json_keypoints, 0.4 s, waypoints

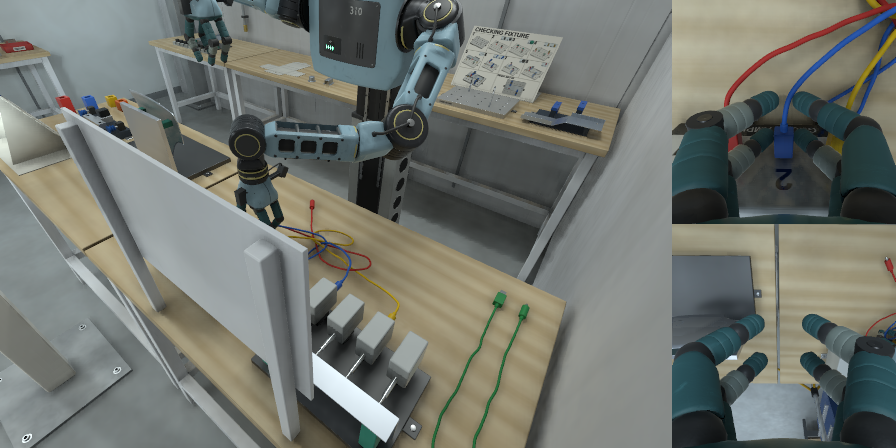R 397 -200 1149, 0 0 -100, -8 100 0, 29, tips 19 -23 131, 19 22 131, -19 23 131, -19 -23 131. L 538 116 865, 0 -1 -100, -7 100 0, 10, tips 18 14 130, 19 -12 130, -19 -16 131, -19 16 131. Base. Camera 872 618 1360, -59 -50 -64, -66 75 2
{"right": {"points": [397.0, -199.9, 1268.5, 399.2, -224.2, 1148.5, 395.4, -175.3, 1148.6], "thumb": [18.9, -22.9, 130.7], "index": [18.6, 22.3, 131.2], "middle": [-18.6, 22.5, 130.9], "ring": [-18.6, -22.9, 130.9]}, "left": {"points": [538.9, 116.9, 984.8, 537.3, 131.1, 864.7, 539.3, 101.4, 864.9], "thumb": [18.2, 14.2, 130.2], "index": [18.6, -11.7, 129.6], "middle": [-18.6, -16.2, 130.9], "ring": [-18.6, 16.4, 130.7]}, "base": [0.0, 0.0, 0.000]}

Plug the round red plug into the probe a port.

{"right": {"points": [397.1, -199.9, 1268.4, 399.3, -224.5, 1148.4, 395.5, -175.3, 1148.4], "index": [18.6, 22.8, 130.7], "middle": [-18.6, 22.4, 130.9], "ring": [-18.6, -23.0, 130.8]}, "left": {"points": [531.1, 117.6, 1009.5, 529.0, 140.3, 889.4, 532.1, 93.9, 889.6], "thumb": [18.1, 20.6, 131.2], "index": [18.6, -20.4, 130.7], "middle": [-18.6, -21.6, 130.9], "ring": [-18.6, 21.7, 131.0]}, "base": [-0.1, 0.0, 0.000]}
